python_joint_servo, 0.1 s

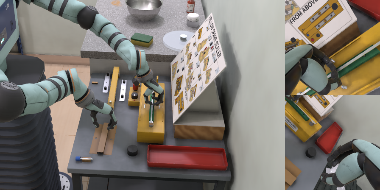R joints 71 69 -89 127 55 -77 115, 434 -207 953, 0 0 -100, 100 -2 0, 26, tips 12 20 104, 18 58 105, 3 58 105. L joints 68 16 -68 52 66 -68 84, 597 14 872, -16 -15 -98, -98 -10 17, 0, tips 15 -31 90, 16 -44 92, 5 -37 54. Torso joints 323. Base. Camera 567 -1117 1769, -1 80 -60, 100 4 4
right.servo_j([1.235, 1.203, -1.551, 2.217, 0.954, -1.346, 2.008])
right.gripper.move(0.026)
right.move_thumb(0.012, 0.020, 0.104)
right.move_index(0.018, 0.058, 0.105)
right.move_middle(0.003, 0.058, 0.105)
left.servo_j([1.190, 0.272, -1.192, 0.910, 1.149, -1.193, 1.472])
left.gripper.move(0.000)
left.move_thumb(0.015, -0.031, 0.090)
left.move_index(0.016, -0.044, 0.092)
left.move_middle(0.005, -0.037, 0.054)
torso.move(0.323)
base.move(0.000, 0.000, 0.000)

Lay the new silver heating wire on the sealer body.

right.move_index(0.018, 0.059, 0.105)
right.move_middle(0.004, 0.058, 0.105)
left.servo_j([1.193, 0.276, -1.189, 0.920, 1.153, -1.203, 1.478])
left.move_thumb(0.016, -0.037, 0.087)
left.move_index(0.017, -0.039, 0.090)
